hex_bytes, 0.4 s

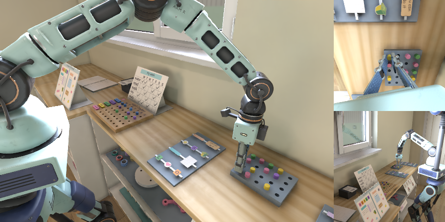R 236 469 479, 1 100 1, 57 -1 82, 14. Base. Camera 1281, -1 48 88, 100 2 0

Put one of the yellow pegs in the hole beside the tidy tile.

7F9804683800800800F1C800800800
